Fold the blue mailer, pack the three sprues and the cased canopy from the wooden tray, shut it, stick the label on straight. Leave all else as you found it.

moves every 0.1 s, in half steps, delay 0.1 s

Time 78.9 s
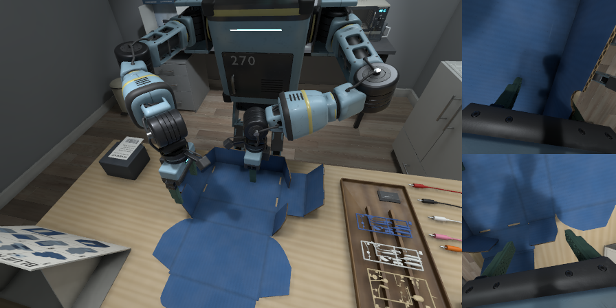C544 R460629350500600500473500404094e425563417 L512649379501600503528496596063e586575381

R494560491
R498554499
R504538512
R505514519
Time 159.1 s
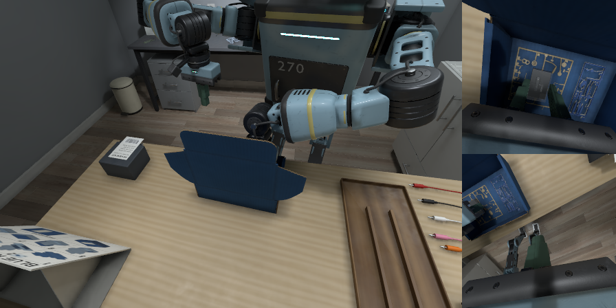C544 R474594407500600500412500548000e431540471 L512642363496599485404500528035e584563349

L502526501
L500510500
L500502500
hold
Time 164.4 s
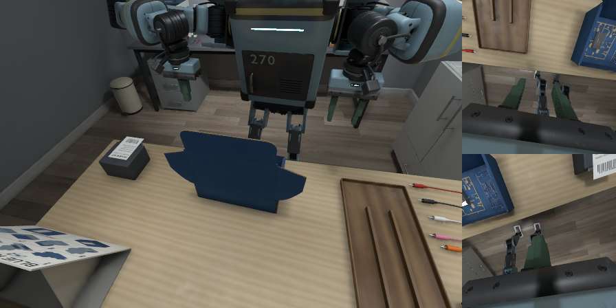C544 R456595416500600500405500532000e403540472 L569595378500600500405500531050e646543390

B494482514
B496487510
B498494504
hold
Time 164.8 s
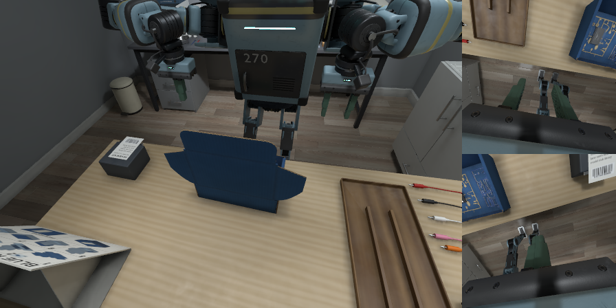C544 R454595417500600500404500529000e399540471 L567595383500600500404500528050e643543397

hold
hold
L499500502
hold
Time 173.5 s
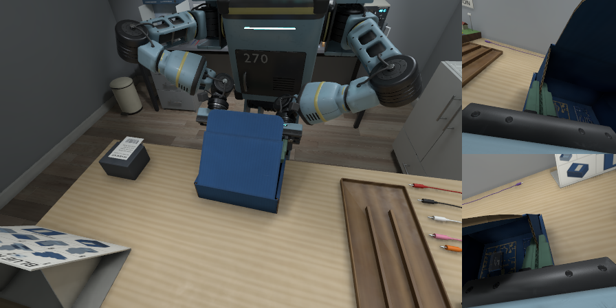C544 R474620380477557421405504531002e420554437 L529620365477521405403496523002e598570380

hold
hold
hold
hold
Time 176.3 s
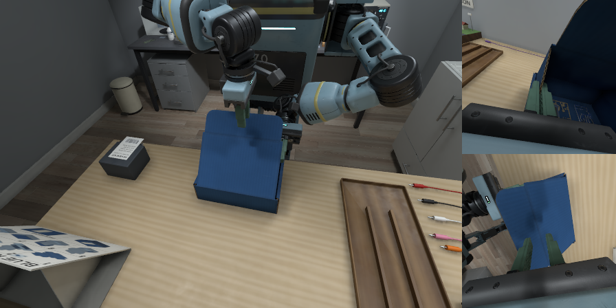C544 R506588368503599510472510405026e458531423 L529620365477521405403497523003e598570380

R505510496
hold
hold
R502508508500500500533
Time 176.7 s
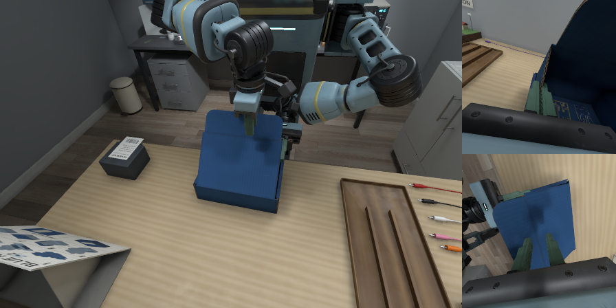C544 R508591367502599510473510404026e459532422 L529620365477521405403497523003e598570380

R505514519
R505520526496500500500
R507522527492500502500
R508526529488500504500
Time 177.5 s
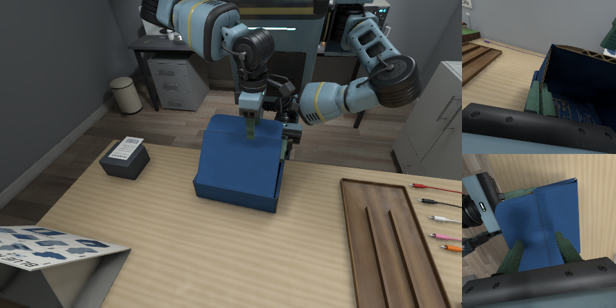C544 R510600375498600494473494404059e452528426 L529620366476520405403497524003e597571381

R497538493478500505500
R497534489484498504500
R496526491490498505500
R498504503495500504500
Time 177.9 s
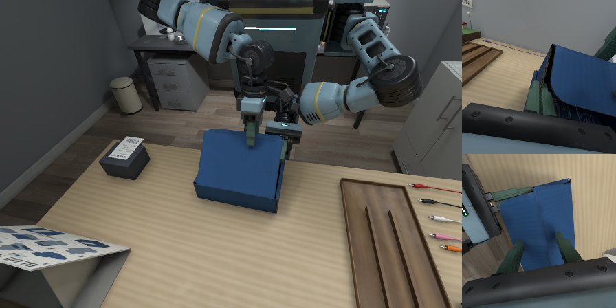C544 R510606373495598480474479406059e452528426 L529620365477521405403497523003e598570380

R502484515
R504474516
R503474511e501478510
R501484505
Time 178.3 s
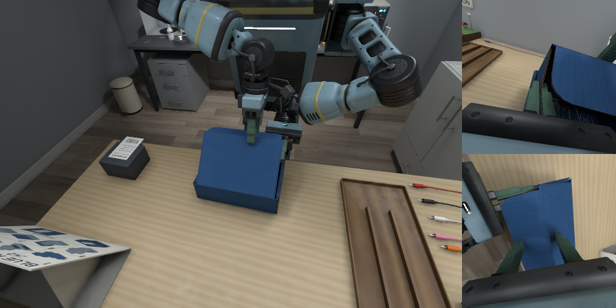C544 R510603376494597479474478406059e452524427 L529620365477521405403496523003e598570380

hold
hold
hold
L500500500500500500514
hold
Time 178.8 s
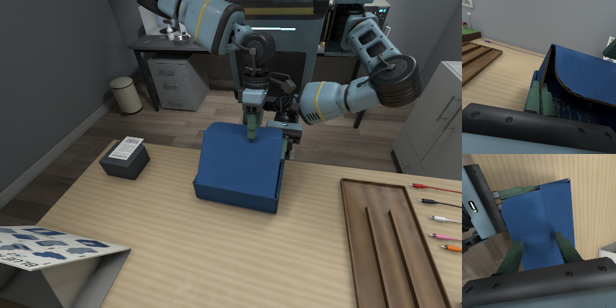C544 R510601376493597479474478406059e452523428 L529620365477521405403496523003e598570380

hold
hold
L503502511
L512506531e506530506
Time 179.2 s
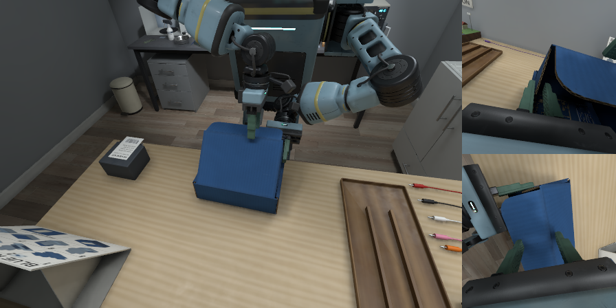C544 R510601376493597479474478406059e452523428 L529620365477521405403496523017e598571380

L515510544e513548510
L516510547e511552513
L518510536502508497500e535538512
L524510515509524494500e584510512
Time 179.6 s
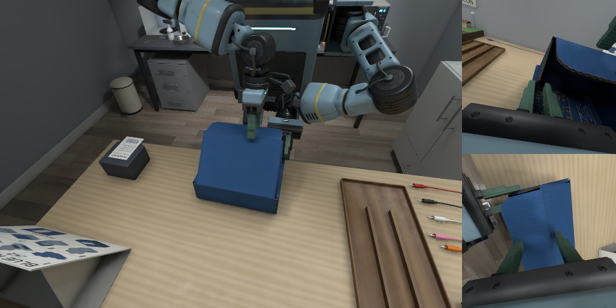C544 R510601376493597479474478406059e452523428 L532622374476522405403496524017e602580383

L527508498515536491500e623480517
R500500500 L528506489517544487500e633454525
L518506483516542489500e618450530
L503508476515536491500e588458528
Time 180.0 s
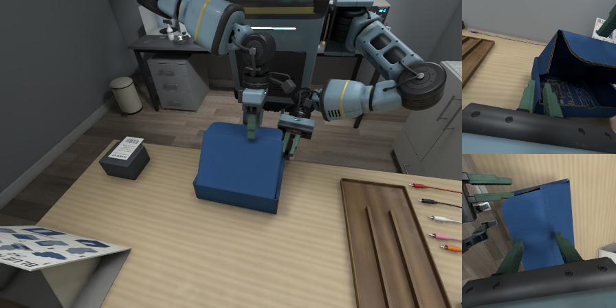C544 R510601376493597479474478406059e452523428 L537624374454534418413500548017e628573387

L495504478510524495500e549466516
L497500489504512498500e519482507
hold
hold
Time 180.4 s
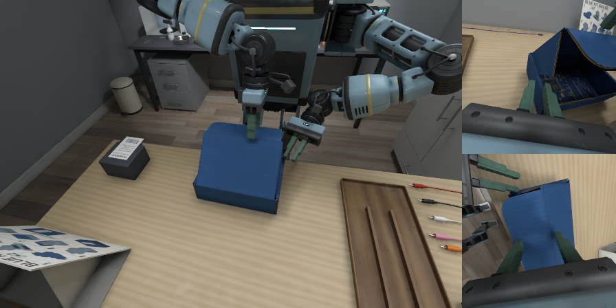C544 R510602376493597479474478406059e452523428 L537624370444540427421500561017e634569390

L501500498
hold
L495504497501500498484
L485508493
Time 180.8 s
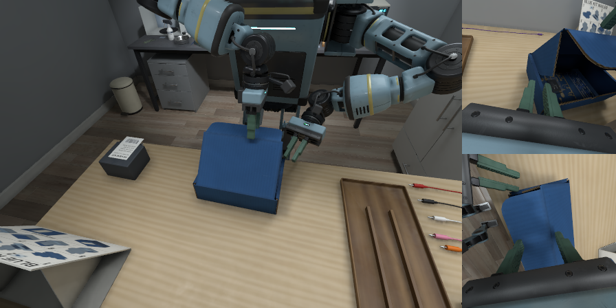C544 R510601376493597479474478406059e452523428 L537625370444540427421500561010e634569389

L481512493
L487516499
L495516501
L497518501
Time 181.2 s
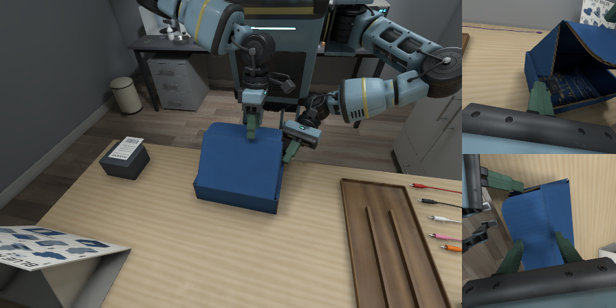C544 R510601376493597479474478406059e452523428 L534628369444541428421500561000e630571388

R500506500497500501500 L498514499
R499518497492502502500
R498530496486502503500
R499538495484500504500 L501508503503502499500
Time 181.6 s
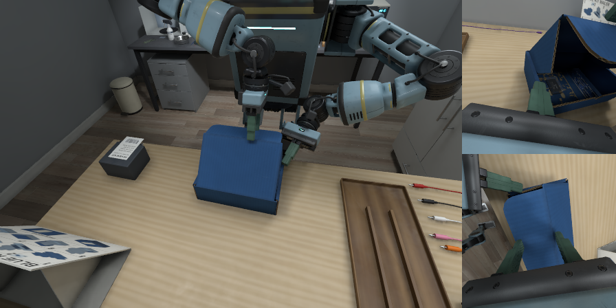C544 R510605376492596473473472408060e453523427 L534628369444540427421500561000e630573388

R498540492484500504500
R498540487482500506500
R494538482480500506500
R493532477480500506500
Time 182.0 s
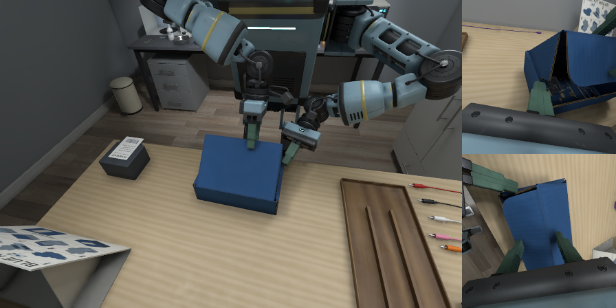C544 R510613374488591461475459412060e456525426 L534628369444539427421500561000e631573388

R494530480484500504500e519506493
R499532490486500503500e523504493
R501532498488500504500e521508492
R501530503491500504500e518516490
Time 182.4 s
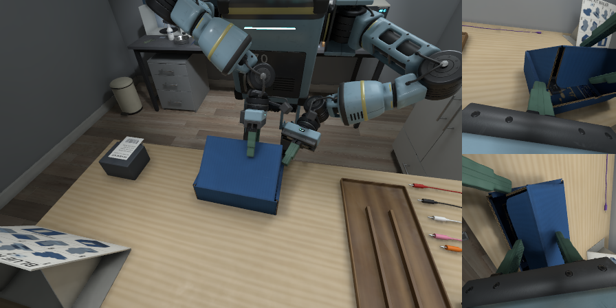C544 R509619372486586451476449417060e460526424 L534628369444539427421500561000e631572388

R501532503488500504500
R501532503482500506497
R501522503484500504508
hold
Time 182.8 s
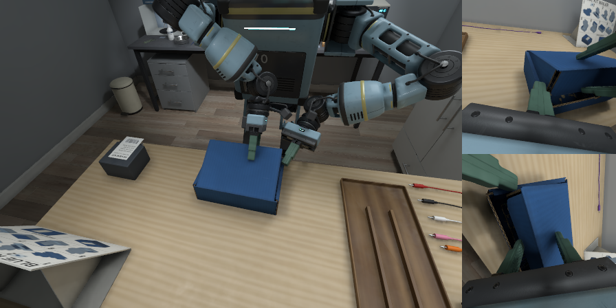C544 R510625374484580442478440423059e464530422 L534628369444539427421500561000e631573388

hold
hold
hold
hold
R498504503525502494500
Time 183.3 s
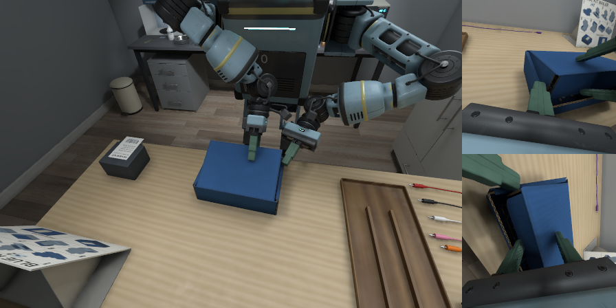C544 R510625374484580442478440423059e464530422 L534628369444539427421500561000e631573388

R499508509548502487500
R502506508557500483500
R502506508558500482500
R501508505557500483500
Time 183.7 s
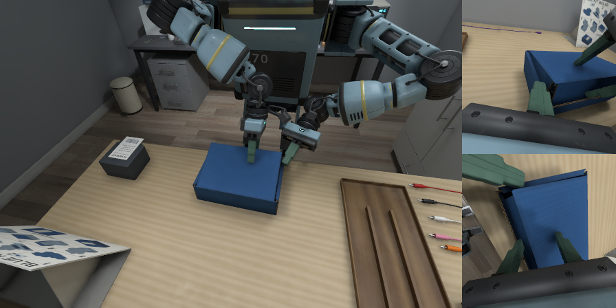C544 R510626375493597476473475407059e456534422 L534628369444539427421500561000e631573388

R501512505551500486500
R504518505531500491500
R502524504
R502526504
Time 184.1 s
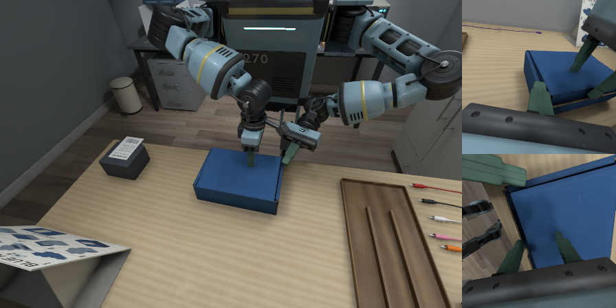C544 R510629376499600500472499404058e455543420 L534628369444539427421500561000e631573388

R501524503
R501516503e503504499
Re503504499
hold
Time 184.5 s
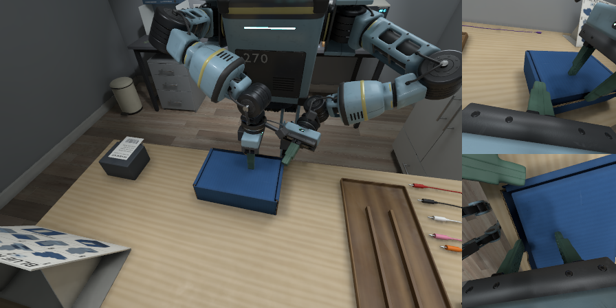C544 R510630376499600499472499404058e455544420 L534628369444539427421500561000e631572388

hold
R501484503503498499468 L511484497503500499530
R497452505 L522460490e530460509
R485422509498500499500e476446520 L536436475504500498500
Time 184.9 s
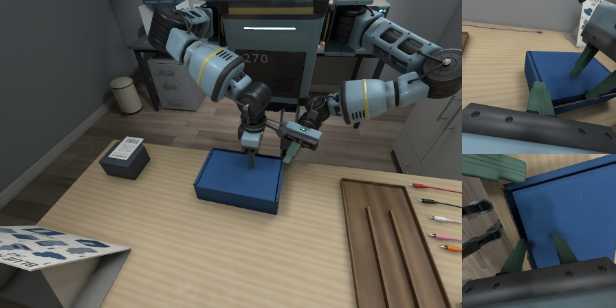C544 R510626377499600500473500404036e454541421 L536625368444540428421500561013e634569389

R469416516493500500500e463436529 L546436467508498495500
R445442513482496503500e447442538 L545446469519494488500
R427472505471494506500 L538460476532490482500
R416486500464494506500 L532466489538488481500
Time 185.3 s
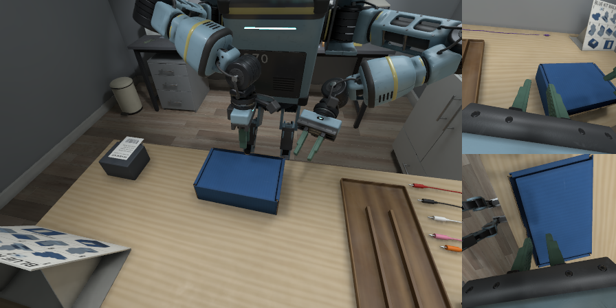C544 R499613379497599486475486404026e443529429 L545613362450554432418498558030e643553395

R408490500459492506500 L536470510541486478500
R404492500456492506500 L539474528544486478500
R402492499456492506500e425486562 L542474547547484477500
R403490497455492508500e419504568 L546474559548484475500e504456516
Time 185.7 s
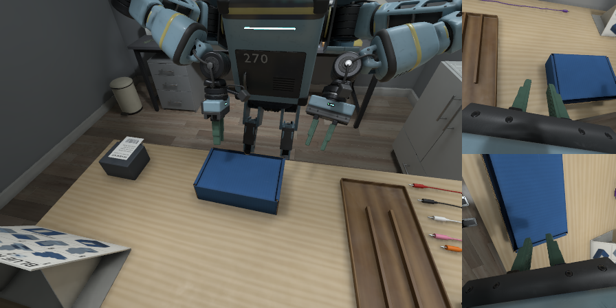C544 R479611379495589455481455412026e426524442 L554606367467580449412494547030e645538399

R400488495453490509500e399546577 L549470562549484474500e502468515
R393492495449490507500 L548470555552484473500e497472510
R387488494446492507500 L543462545553484471500e486466503
R387488497445492509500 L542464539554482472500e478468498
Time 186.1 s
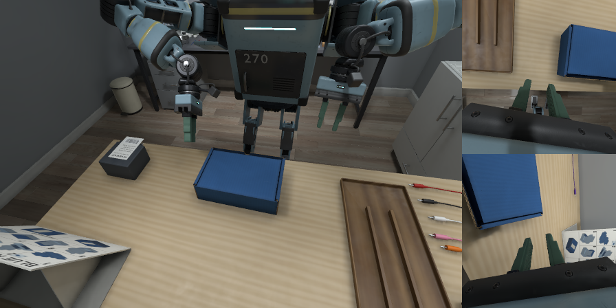C544 R456608379495567426490426434026e405536461 L564598378488597479406496535030e645531401

R392490500448490508500e425606627 L535470531547486477500
R398492501451490508500e441618631 L520486517527492486500
R401486501453492509500e465600619
R432494503470496507500e485560575
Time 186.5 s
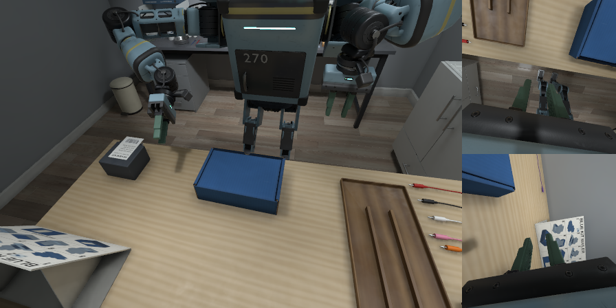C544 R434606379497536407498407464026e393558487 L568594383499600500404499528030e642529401

R471494501486498503500
hold
R502502497500500500500
hold
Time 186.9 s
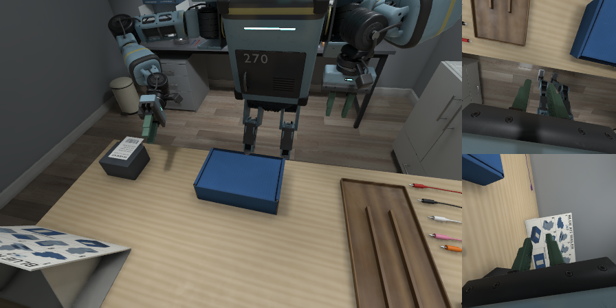C544 R431606379498531405500405469026e392560491 L568594382500600500404500528030e642528401

hold
R500500500
L500500500
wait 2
B499499497
B493497485
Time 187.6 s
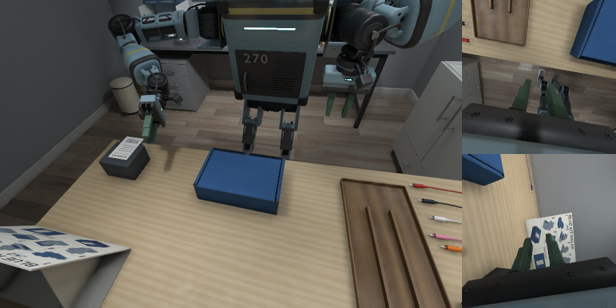C544 R430606380497531405500405469026e392560492 L568594382500600500404500528030e642528401

B485493467
B478489452
B474487443
B473486442
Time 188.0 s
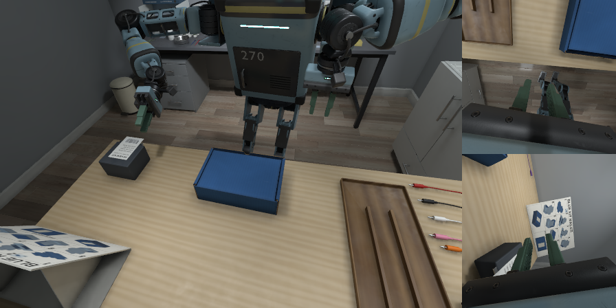C544 R415606404485531406495405470026e392560520 L552594389500600500409500541030e628528397

B477488449
B483492463
L500502496 B491496480
hold
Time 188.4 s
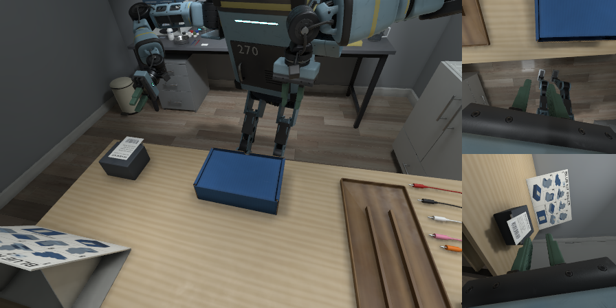C544 R405606428474530408492405471026e395560546 L539594397500600500414500551030e615528396

hold
hold
hold
hold
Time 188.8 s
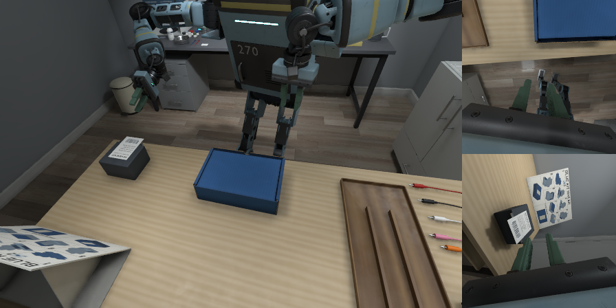C544 R405606427474531408492405470026e395560545 L539594396500600500414500551030e615528396

hold
hold
R495534490497500501500
R488566481492500502500
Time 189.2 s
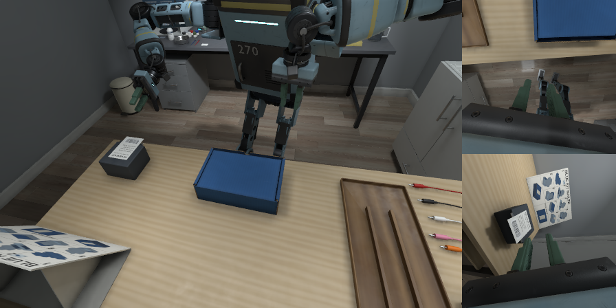C544 R404608426474530408492405471026e395561544 L539594397500600500414500551030e615528396

R487582478489500503500
R489576479489500503500
R491570476492500502500e504540455
R490560470495500501500e504534451
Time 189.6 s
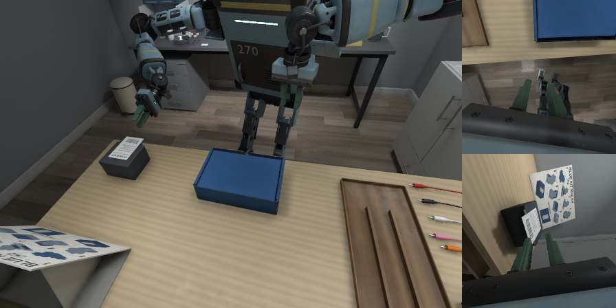C544 R402625421474523406494403478026e395572535 L539594397500600500414500551030e615528396

R490538466496500502500e504524455
R491520464
R490504463
R491502469
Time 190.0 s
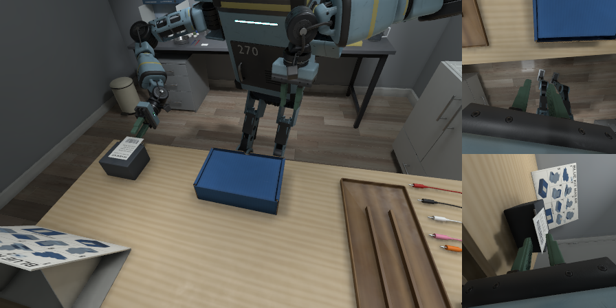C544 R400630414474520406495402480026e396575526 L539594396500600500414500551030e615528396

R494502480
hold
hold
hold
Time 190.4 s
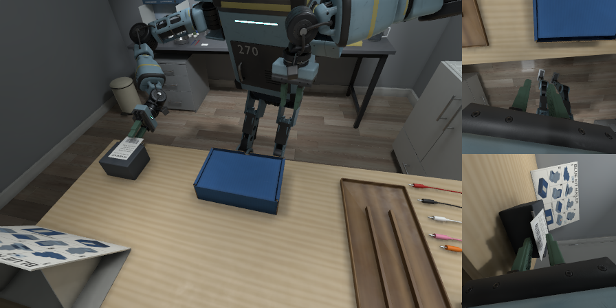C544 R399631411474521406495402480026e396576524 L539594397500600500414500551030e615528396

hold
R500500500500500500496
hold
R500500500500500500496
hold
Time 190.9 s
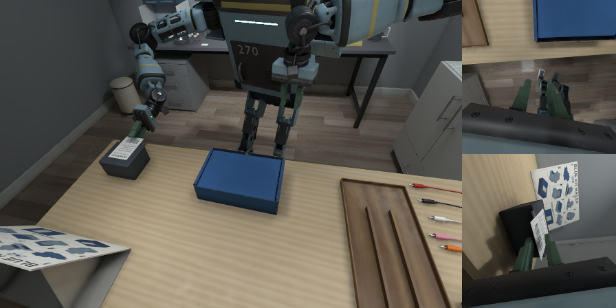C544 R399631411474521406495402480018e396576524 L539594397500600500414500551030e615528396

R500500500500500500496
hold
R500500500500500500496
hold
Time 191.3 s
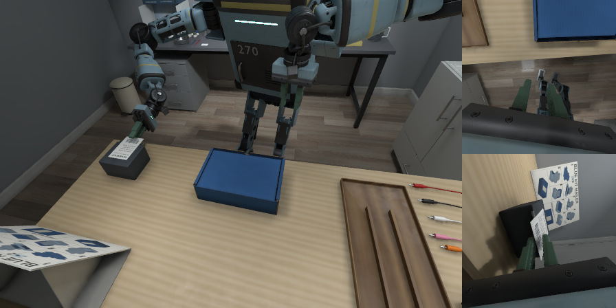C544 R399631411474521406495402480010e396576524 L539594397500600500414500551030e615528396

R500500500500500500497
hold
R500500500500500500497
hold
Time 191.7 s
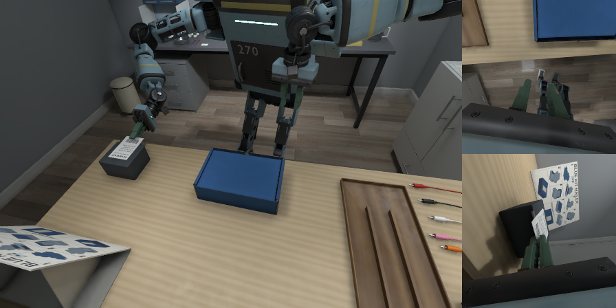C544 R399630411474520406495402480002e396576524 L539594397500600500414500551030e615528396

hold
hold
hold
R501492503
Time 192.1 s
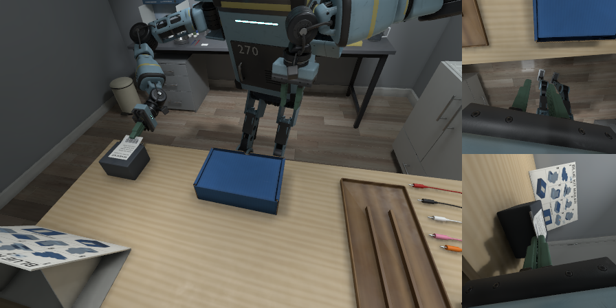C544 R399630411474519406495402481000e396576524 L539594397500600500414500551030e615528396

R500472504
R504446512
R508438521e493462531
R509434531e494462541
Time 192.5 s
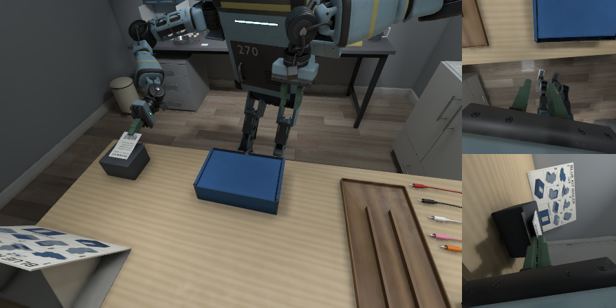C544 R399622413474521406495402480000e395570529 L539594396500600500414500551030e615528396

R509438543497500501500e497468555
R516454562495500501500
R520470571495500501500
R515490549
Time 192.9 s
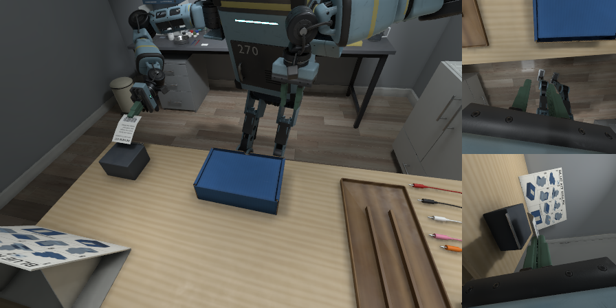C544 R402611424473518405495402482000e395566543 L539594396500600500414500551030e615528396

hold
R501500498
hold
R508500495 L500500500500500500490
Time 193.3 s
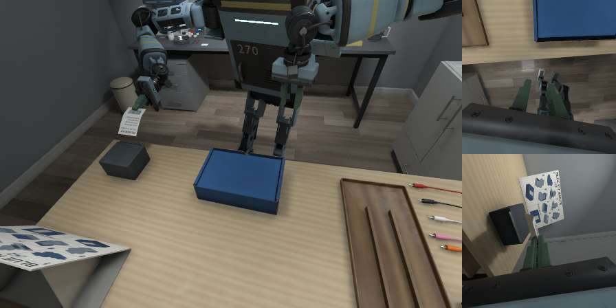C544 R404610428473518405496402483000e396566545 L539594396500600500414500551030e615528396

R541500476
R580502450e494508414 L500500500
R600504437e498514389
R605506435e507518380
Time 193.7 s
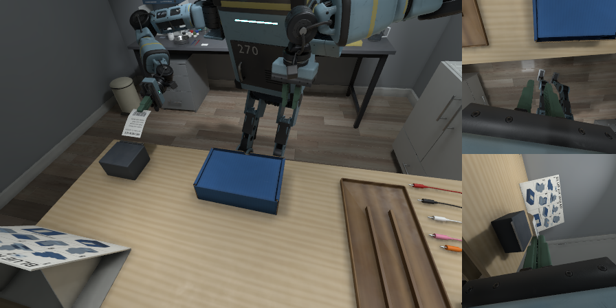C544 R415610421474518405496402483000e395568530 L539594397500600500414500551020e615528396

R603506439e519522380
R605506440e529524379
R605508440e540526381
R605506440e549526385
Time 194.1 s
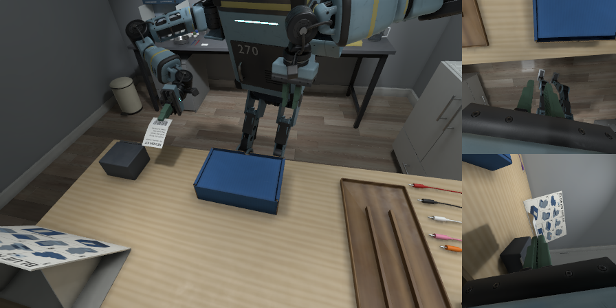C544 R438611407473518405496402483000e401573504 L539594397500600500414500551020e615528396

R602502440498500499500e556526393
R603504443e565526401
R600504444e572524408
R601502442e578522414 L496502495499502502500
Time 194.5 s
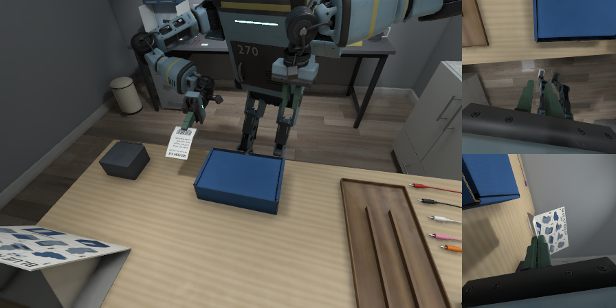C544 R460612394473517405495401484000e414578482 L539594397500600500414500551020e615528396

R602506445e583524422 L472512469495506504500
R602502445e588520429 L444518442490512508500
R600506444e593518435 L432526428488516512500
R594506445500500500500e593516444 L430530422487518511500
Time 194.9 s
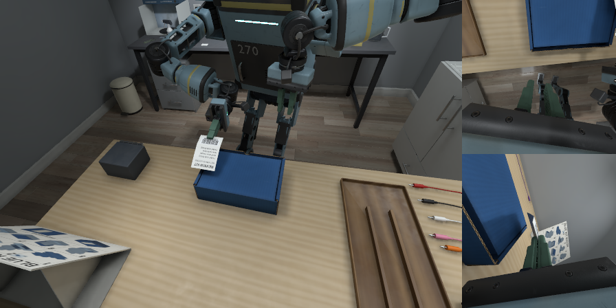C544 R482613381473517405495401484000e433583466 L531597388496600496417499556020e608529393

R574508459e575514461 L433530422487518511500
R551508475e551510477 L432530423486516512500
R524512487 L431528425486516512500
R510516495 L431528425486518512500
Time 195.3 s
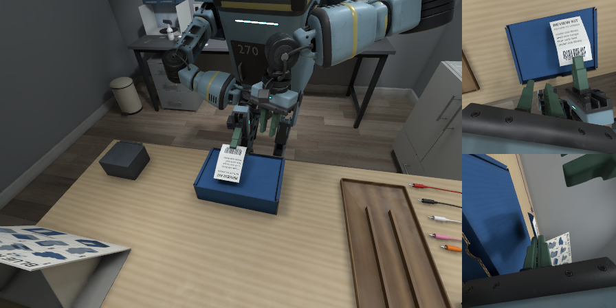C544 R497615373473517405495401484000e446585460 L516604372487598487425498566020e596534389

R501520498 L431528425486518512500e449526488
R502522501 L429530429486516512500e443528489
R500524504 L432538442489512510500e442532491
R500526507 L437550461493510507500
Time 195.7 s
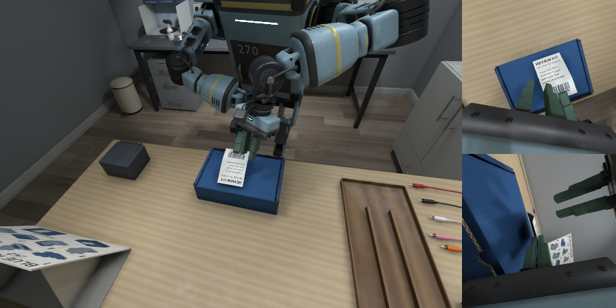C544 R497619373473517405495401484000e447588460 L501610356477595480434499575020e584541386

R500524507 L447552484494506506500
R502524508 L457556502
R502522508 L473556507
R501518505 L491550504
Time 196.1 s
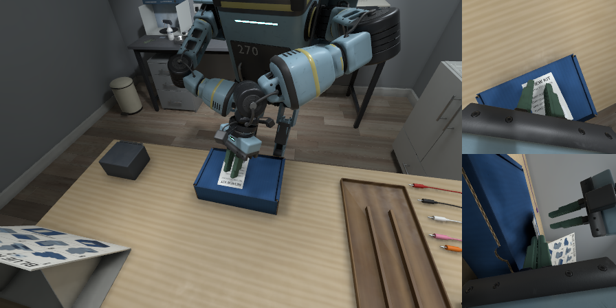C544 R497625375473517405495401484000e447591462 L491622354474594479437500577020e575548386

R501512503 L500538500
L500528500e493508500
L500518500
L500508500
